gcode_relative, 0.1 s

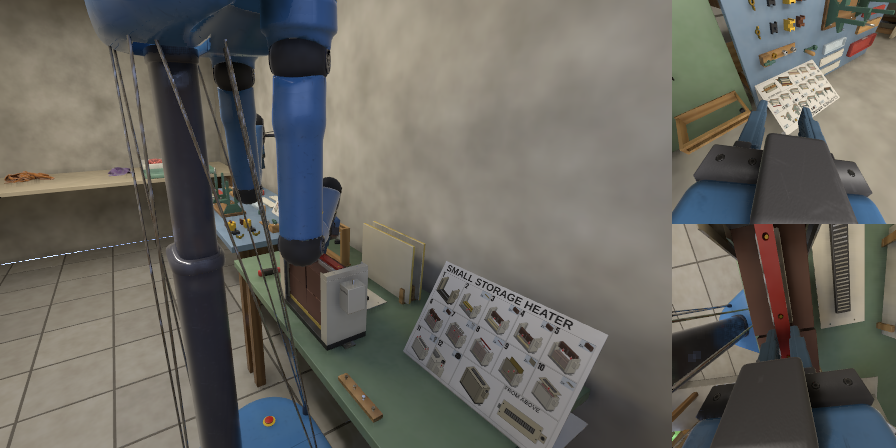R 269 65 254, 0 28 -96, 100 0 0, 19. L 288 624 467, 29 57 -77, 23 73 64, 46. Base. Camera -244 -877 708, 49 81 -32, 85 -52 0

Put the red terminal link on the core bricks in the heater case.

T1 G91 G1 X0.0 Y-0.1 Z-0.9 A0.0 B0.0 C0.0 S0.5
